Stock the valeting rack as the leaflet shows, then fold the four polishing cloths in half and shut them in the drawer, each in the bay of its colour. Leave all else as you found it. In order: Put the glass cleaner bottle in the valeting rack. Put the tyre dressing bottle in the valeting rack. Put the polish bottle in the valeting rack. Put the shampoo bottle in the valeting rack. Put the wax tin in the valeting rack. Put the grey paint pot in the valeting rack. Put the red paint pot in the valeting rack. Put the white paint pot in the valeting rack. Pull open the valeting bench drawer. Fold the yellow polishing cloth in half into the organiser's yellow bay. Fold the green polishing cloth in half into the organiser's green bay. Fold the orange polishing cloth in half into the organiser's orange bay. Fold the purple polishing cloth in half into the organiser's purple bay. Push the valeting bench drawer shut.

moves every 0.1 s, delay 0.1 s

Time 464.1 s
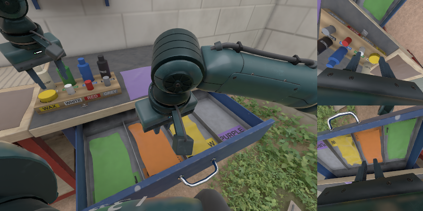C541 R502572306493595530411507455019e580535289 L418558336483596521438507422053e379511268 E519541

L498515487497500495500e488530496
L503515489497501496500e490530500
L507515490497503496500e493530504
L510513492498505497500e495529507
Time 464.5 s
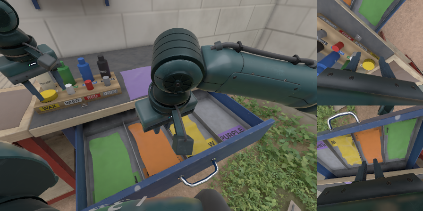C541 R502571306493595530411507455019e580535289 L419564332489598518438508422053e375520267 E519541

L514511493498506498500e497528511
L516509495499506498500e500524513
L518507496499507499500e502521516
L519505497500508500500e503517517
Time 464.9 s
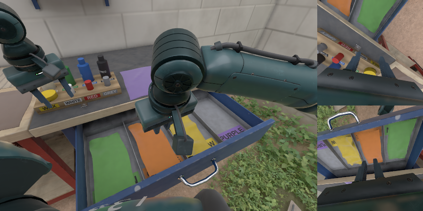C541 R502572306493595530411507455019e580535289 L425568329495598517431509428053e374532270 E519541

L519503498500509501500e504514518
L518501498501509502500
L517500498501509502500
Re500500499 L516498499502508503500e507506518
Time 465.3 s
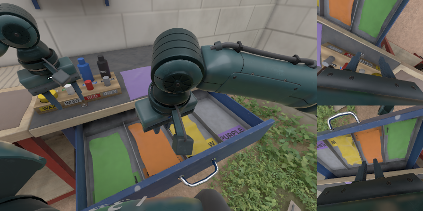C541 R502571306493595531411507455019e580535289 L433569328495598518422508438053e376538278 E519541

L515497499502508504500
L514496499502507504500
L511496500502506504500
L510495500503506504500
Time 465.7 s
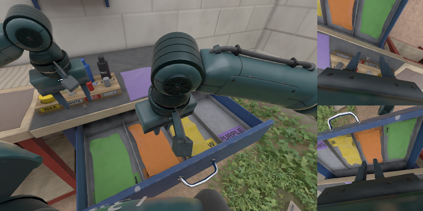C541 R502573306493595530411507455019e580536289 L439569328492597522416505447053e380543286 E519541

L509495499503506504500
L507495499502505504500
L505496500502503503500
L504497500502503502500
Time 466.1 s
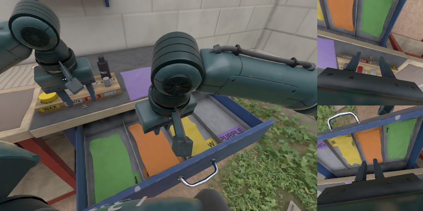C541 R502572306493595530411507455019e580536289 L442566328488596526411502454053e384545293 E519541

L503498500501502502500
L502498500501501502500
hold
hold
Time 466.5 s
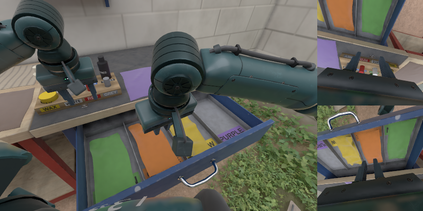C541 R502572306493595531411507455019e580536289 L443565328486595529410500456053e385544295 E519541

R500500500500500500533 L509501506e505494508
Re499499500 L519501513e513493518
L527502519e521496527
Re499502500 L531503523e526497529
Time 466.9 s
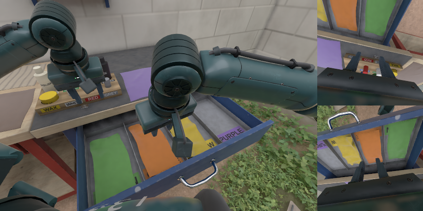C541 R502573306493595531411508455037e580536289 L448566332486595529410500456053e388542299 E519541

Re500500500 L532503525e527493526
L532504524e525489522
L531504522e524486519
R500500502 L532502522e526484518
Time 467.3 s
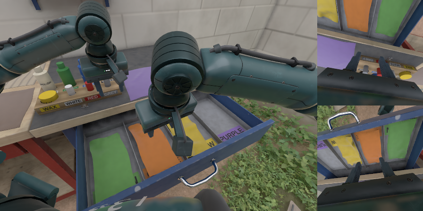C541 R502572306493595531411507455052e580536289 L462567342486595528410500456053e399539310 E519541

R500500511 L531502523e526484516
R500501521501501501500 L529502527e524483513
R500501531501501502500 L524501531501501500500e525488512
R500501536501501502500 L519501533501502500500e521495510
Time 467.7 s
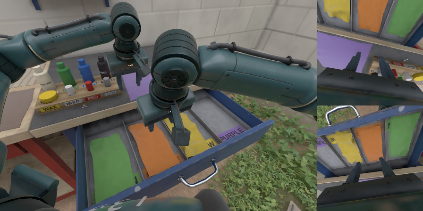C541 R502573314492595531410507456052e579537289 L476568355485595529410499456053e413531319 E519541

R500501539502501502500 L513503536502502500500
R500500540502501502500 L508505538
R500499540502501503500 L507505539502501500500
R500498541502501503500 L506505539502502500500
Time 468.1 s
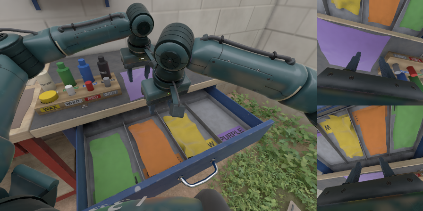C541 R502573329490594533410505458052e578538289 L480570369485594530410500457053e420531322 E519541

R500498541502501502500 L506505540502502501500
R501500541502502502500 L506505541502502501500
R500502540503502502500 L505506540502502500500e523500506
R497504539503501502500 L503507539503501500500
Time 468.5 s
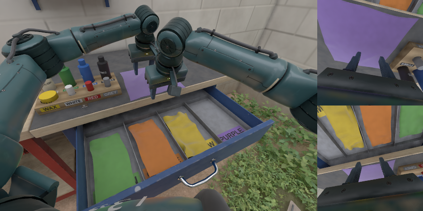C541 R502573346488593535408503460052e573538290 L483572386485593533408500460053e429532325 E519541

R494507538502500502500 L500508539503501501500
R494511538502500502500 L498512538503501501500
R493513538503501502500 L496515536503501501500
R492512535503501502500 L494516534503501501500
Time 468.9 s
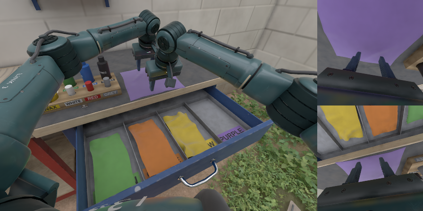C541 R500577363485592537408502460052e563540292 L482576402484592536408500461053e440533327 E519541

R494510527 L494515527503501501500
R497508518502500501500 L495512519
R499504508 L497507509
R500501503
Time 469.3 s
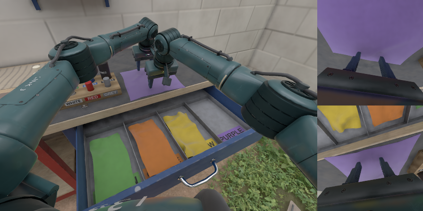C541 R498581373484590540408501461052e552541292 L480581413483590539408500462053e449536328 E519541

R500500501 L500500500501500500500
hold
hold
R499502498 L501503501
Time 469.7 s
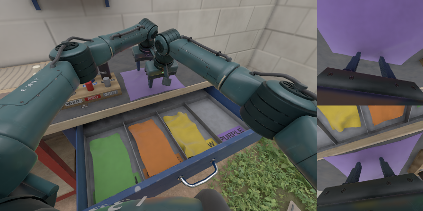C541 R498581373484590540408501461052e551541292 L480581413483590540408500462053e449537328 E519541

R498505497 L502505501
R498506498 L502506501
R499505499 L501505501
R499504500 L500504501
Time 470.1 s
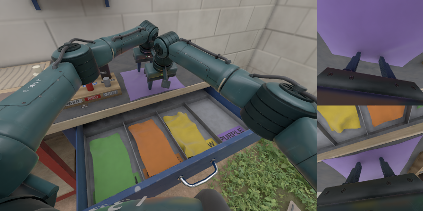C541 R498583373484590540408501461052e552542292 L481583413483590540408500462053e450537328 E519541

R500503500 L500503500
hold
R500501500
hold
hold
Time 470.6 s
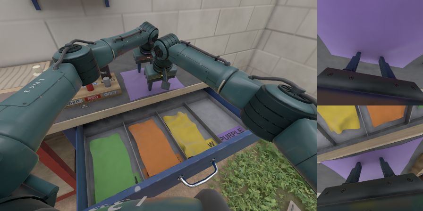C541 R497584373484590540408501461052e552543292 L481584413483590540408500462053e450538328 E519541

R500501500 L500502500
hold
R500502500
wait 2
R500502500500500500497 L500502499500500500497
hold
R500502500500500500497 L500502500
L501502500499500500497
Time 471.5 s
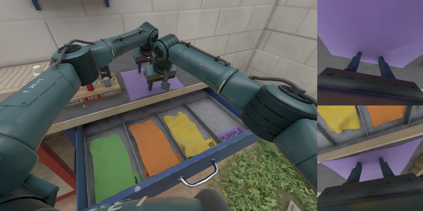C541 R497584373484590541408501461047e552543292 L481584413483590541408500462050e450538328 E519541

R500502500499500500497
L500502500499500500497
R500502500500500500497
L500502500500500500497
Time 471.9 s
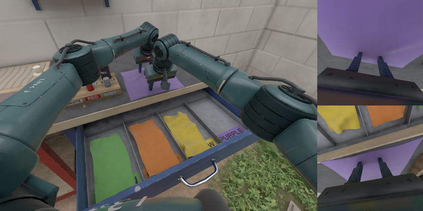C541 R497584373484590541408501461042e552543292 L481584413483590540408500462045e450538328 E519541

R500502500500500500497
R499502500499500500500 L499502500500500500497
R499502500499500500497
L499502501499500500497
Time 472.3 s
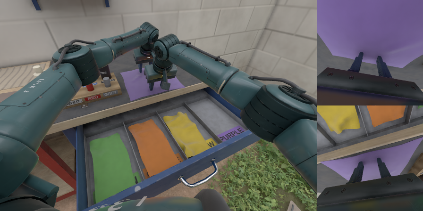C541 R497584373484590541408501461037e552543292 L481584413483590541408500462040e450538328 E519541

R500502500500500500497
L500502501500500500497
R500502500500500500497
L499502500500500500497
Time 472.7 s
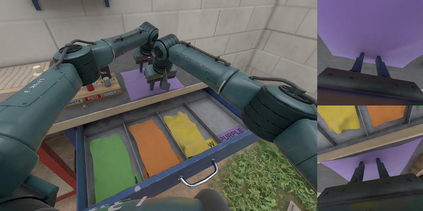C541 R497584373484590541408501461032e552543292 L481584413484590540408500462035e450538328 E519541

R500502500499500500497
L500502500500500500497
R499502500500500500497
L500502501500500500497
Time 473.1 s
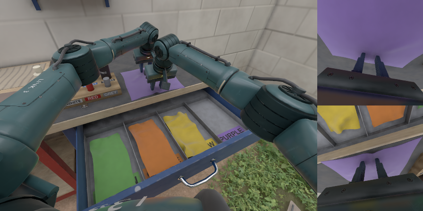C541 R497584373484590541408501461027e552543292 L481584413484590540408500462029e450538328 E519541

R500502500500500500497
L500502501499500500497
R500502500499500500497
L500502500500500500497
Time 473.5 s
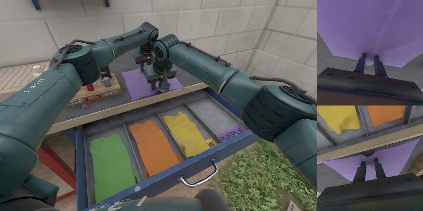C541 R497584373484590541408501461022e553543292 L481584413484590540408500462024e450538328 E519541

R499502500500500500497
L499502500500500500497
R500502500500500500497
L500502501500500500497
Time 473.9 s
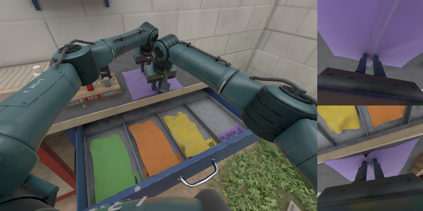C541 R497584373484590541408501461017e553543292 L481584413484590540408500462019e450538328 E519541

R499502500499500500497
L500502500500500500497
R499502500500500500497
L499502501499500500497
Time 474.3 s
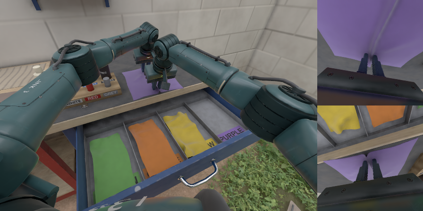C541 R497584373484590541408501461012e552543292 L481584413484590541408500462014e450538328 E519541

R500502500500500500497
L500502501500500500497
R500502501499500500497
L500502500500500500497
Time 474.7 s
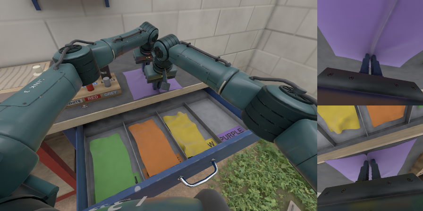C541 R497584373484590541408501461005e553543292 L481584413484590540407500462007e450538328 E519541

R499502500500499500497
hold
R499502500500500500500
R499502500499500500507
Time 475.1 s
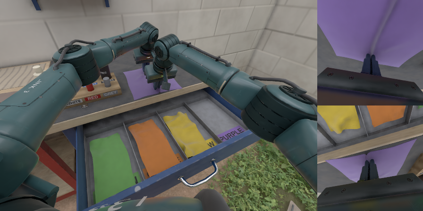C541 R498584373483590541408501461002e553543292 L481584413484590540407500462002e450538328 E519541

hold
R499502500500500500500
hold
hold
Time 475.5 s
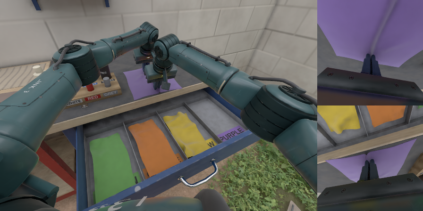C541 R498584373484590541408501461002e552543292 L481584413484590540407500462002e450538328 E519541

hold
R499502500500500500490
R499500500 L499501500
R499493499e500493501 L499494500
R499484499e500487500 L499484498e500496501
R502475497 L500474496e497487499
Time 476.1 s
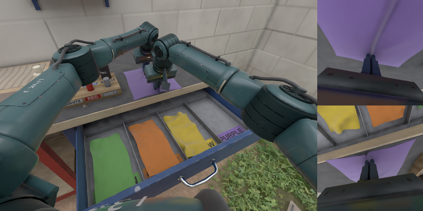C541 R497583372484590541408501461002e553542292 L481583413484590540407500462002e450538328 E519541

R504470495 L501470494
R506468493499500499500 L504469492
R506469491498499499500 L506471490499499499500
R507471489498499499500 L507471489498499498500
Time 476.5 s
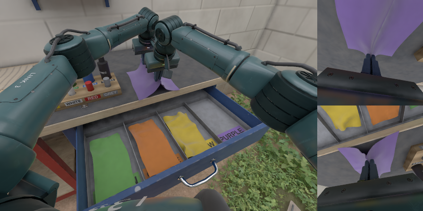C541 R499569370484590540408501461002e555534292 L482570410484590540408500462002e449531327 E519541

R509472487499500498500 L509472488498500498500
R513477486499500497500 L513476486499500497500
R516482485499499496500 L517481485499499496500
R521488484499499495500 L520487483500499495500
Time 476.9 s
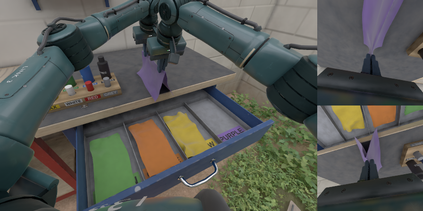C541 R504558364487591539408504460002e561529291 L486559404487592538408503461002e449526327 E519541

R525491483500499493500 L524492481500499493500
R527494483501498492500e527493495 L524494480500498493500
R528496483500498493500e527493494 L526495480501498493500e496497499
R529497483500499493500 L527496481501499493500
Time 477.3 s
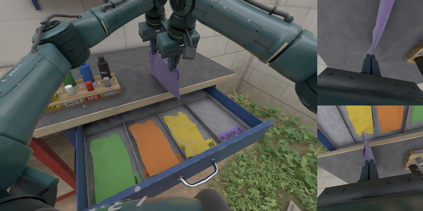C541 R513555358494592539410512459002e570527290 L495555397494592538409511459002e448526327 E519541

R529497484500499493500 L528498483501500493500
R531497485501500494500 L530500486501500494500
R533499487501500495500 L530501489501500495500
R533502488501500495500 L531502490501500495500
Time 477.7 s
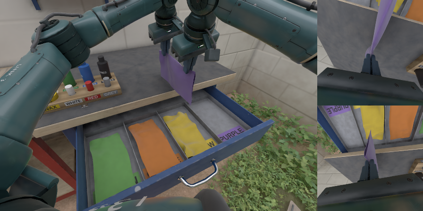C541 R526553351503592540412521458002e582526287 L507554390503592540411521459002e448525327 E519541

R532503488501500495500 L531502490501500495500
R533503489501500495500 L532502490501500495500
R533502490501500495500e525499486 L532501491502500495500e515499498
R533502490501500495500 L531502491502500495500
